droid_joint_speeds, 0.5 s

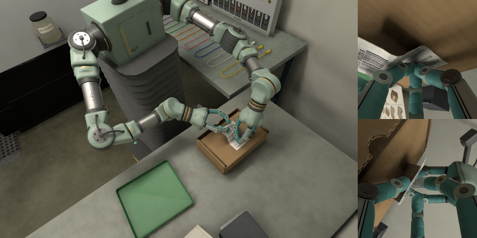R joints 61 32 -91 113 6 -57 102, 575 12 125, 78 53 -33, 33 9 94, 22, tips 0 -20 147, 16 9 146, -16 10 146. L joints 73 12 -70 50 -115 87 70, 649 19 93, 5 -48 -88, 46 79 -41, 0, tips 0 2 145, 5 -6 147, -5 -6 146. Torso joints 361. Base. Camera 859 -404 869, -49 34 -80, 68 72 -12

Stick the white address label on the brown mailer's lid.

[-0.03, 0.01, -0.01, 0.11, 0.00, -0.11, 0.04, 0.85, 0.000, 0.002, 0.000, 0.000, 0.000, 0.000, 0.000, 0.000, 0.000, 0.00, 0.00, 0.00, 0.00, 0.00, 0.00, 0.00, 0.64, 0.000, 0.000, 0.000, 0.000, 0.000, 0.000, 0.000, 0.000, 0.000, 0.000, 0.000, 0.000, 0.000]
